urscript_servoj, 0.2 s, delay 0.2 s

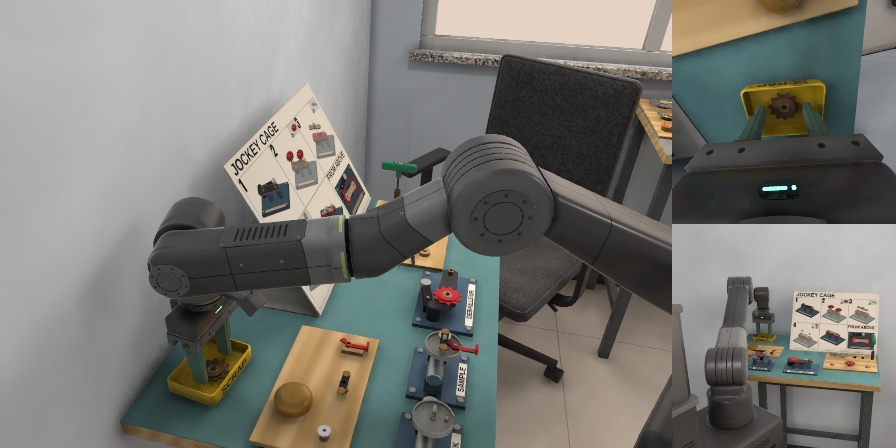R joints -40 76 23 0 82 20, 680 437 28, 0 0 -100, -34 94 0, 53. Torso joints 424. Base. Camera 152 750 635, 57 -63 -53, -74 -68 1
servoj([-0.6997, 1.3249, 0.3946, 0.0009, 1.4232, 0.3493])
rq_move(133)
set_torso([0.424])
set_base([0.000, 0.000, 0.0000])

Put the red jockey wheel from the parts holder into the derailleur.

servoj([-0.6941, 1.2144, 0.4459, 0.0005, 1.4831, 0.3319])
rq_move(107)
